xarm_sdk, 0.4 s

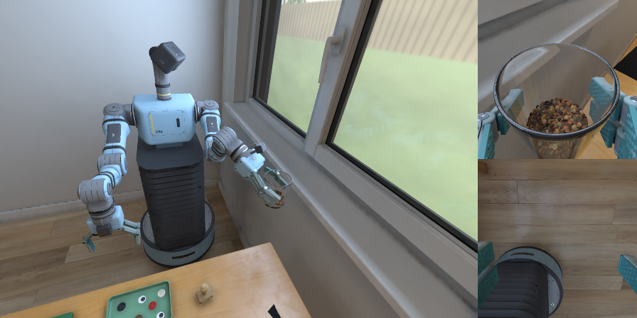R 553 -213 777, 0 0 -100, 0 -100 0, 120. L 671 280 995, 70 54 -47, 61 -79 0, 75. Camera 1079 -21 1411, -78 32 -54, 33 94 7
right.set_servo_cartesian([552.5, -212.8, 777.1, -180.0, 0.1, 0.0])
right.set_gripper_position(850)
left.set_servo_cartesian([670.9, 280.4, 994.8, -180.0, -62.1, 37.6])
left.set_gripper_position(528)

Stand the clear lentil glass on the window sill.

right.set_servo_cartesian([552.2, -212.8, 777.4, -180.0, 0.0, 0.0])
left.set_servo_cartesian([652.1, 322.3, 1029.3, -180.2, -61.9, 46.6])
left.set_gripper_position(472)
